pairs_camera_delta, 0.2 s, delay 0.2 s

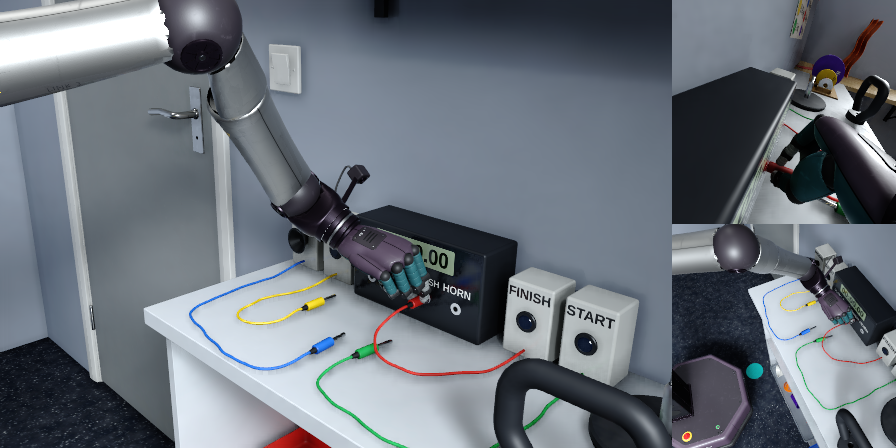R 120 106 991, 48 80 37, 65 -3 -76, 0, tips 15 35 124, 16 55 125, 6 45 63, -10 43 56, -22 42 51. Camera 469, 0 -95 -32

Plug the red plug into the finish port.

position x=-3 y=+1 z=-2 rotation rx=+0.1 ry=+0.0 rz=+0.0 grip=-1 thumb thumb_x=+9 thumb_y=+35 thumb_z=-18 index index_x=+8 index_y=-33 index_z=-19 middle middle_x=+0 middle_y=+0 middle_z=+0 ring ring_x=+0 ring_y=+0 ring_z=+0 little little_x=+1 little_y=+0 little_z=+1
